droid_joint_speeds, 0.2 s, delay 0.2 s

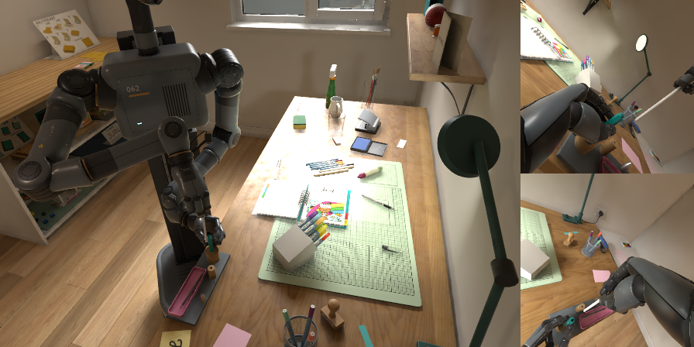R joints 57 36 -71 130 28 -98 88, 449 45 247, 0 1 -100, 99 11 1, 0, tips 17 40 124, 24 54 124, 6 50 124, -13 40 63. L joints -19 3 -53 97 77 79 7, 410 53 85, 100 -10 0, -10 -100 -1, 7, tips 17 -34 123, 25 -58 124, 6 -58 124, -14 -43 56. Torso joints 689. Base. Camera 1155 15 863, -78 22 -59, 30 95 -5

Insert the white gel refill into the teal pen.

[0.02, -0.04, -0.11, 0.09, -0.04, -0.09, 0.13, 1.00, 0.000, 0.000, 0.000, 0.000, 0.000, 0.000, 0.000, 0.000, 0.000, 0.000, 0.000, 0.000, 0.00, 0.00, 0.00, 0.00, 0.00, 0.00, 0.00, 1.00, 0.000, 0.000, 0.000, 0.000, 0.000, 0.000, 0.000, 0.000, 0.000, 0.000, 0.000, 0.000, -0.001, 0.000, 0.000, 0.00]
